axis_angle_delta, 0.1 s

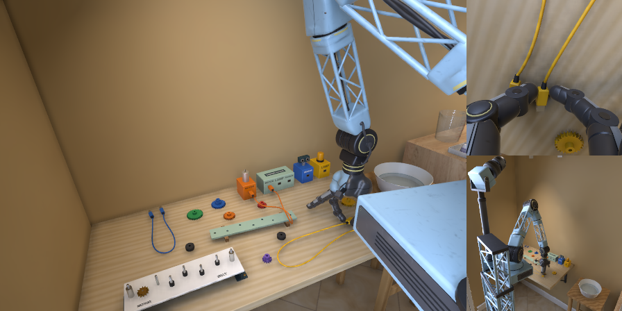R 444 64 24, -2 -2 -100, 81 58 -3, 14, tips 0 -20 177, 30 123 158, 0 17 178, -30 121 160. Camera -198 491 610, 90 -9 -43, -14 -99 -7

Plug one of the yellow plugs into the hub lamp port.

position: -0.2 -0.2 -0.4; rotation: 0.58 -0.82 0.00 3.5; gripper: 1.3; thumb: 0.0 0.0 0.0; index: 0.0 0.2 -0.2; middle: 0.0 -0.1 0.0; ring: 0.0 0.5 -0.4
